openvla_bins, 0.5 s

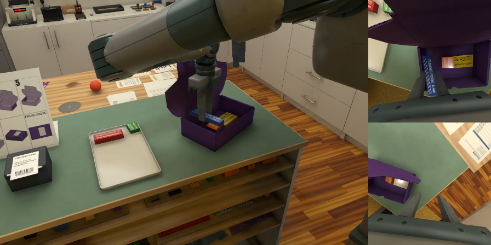R 236 -260 1224, 11 87 49, 52 -47 72, 56. L 77 -26 1036, 4 84 54, 64 -44 64, 27. Base. Camera 662, -3 -84 -55

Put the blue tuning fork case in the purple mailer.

128 128 128 128 128 128 111 130 126 137 127 131 131 40 128 128 128
